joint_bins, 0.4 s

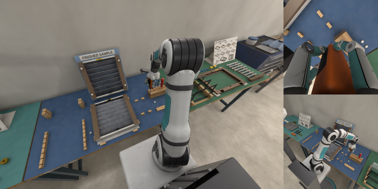R joints 21 23 103 4 53 72, 559 -176 223, 4 5 -100, -9 -99 -5, 38, tips 0 -28 146, 29 -17 147, 17 21 144, -8 25 143, -18 3 142. Torso joints 753. Base. Camera 13 155 846, 59 -26 -77, -40 -92 0

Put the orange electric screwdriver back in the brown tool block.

140 154 89 128 141 119 38 128 128 128 128 128 128 128 128 128 128 128 128 128 128 128 128 128 128 128
